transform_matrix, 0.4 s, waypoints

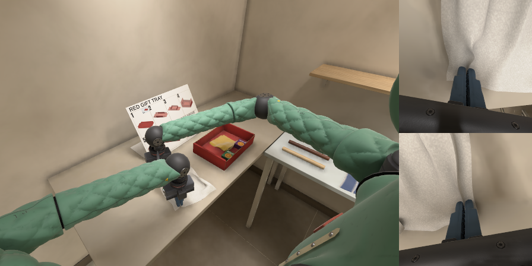R 765 73 14, 0 1 -100, 18 98 1, 2. L 569 87 13, -1 0 -100, -19 -98 0, 2. Base. Camera 150 326 701, 64 -50 -58, -60 -80 3
right matrix: -0.983 0.182 0.003 0.765 0.182 0.983 0.005 0.073 -0.002 0.006 -1.000 0.014; gripper: 0.002
left matrix: 0.981 -0.194 -0.006 0.569 -0.194 -0.981 -0.004 0.087 -0.005 0.005 -1.000 0.013; gripper: 0.002
base: 0.000 0.000 0.000

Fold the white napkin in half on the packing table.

right matrix: -0.993 0.116 0.001 0.767 0.116 0.993 0.003 0.067 0.000 0.003 -1.000 0.045; gripper: 0.001
left matrix: 0.991 -0.133 -0.008 0.569 -0.133 -0.991 -0.006 0.072 -0.007 0.007 -1.000 0.044
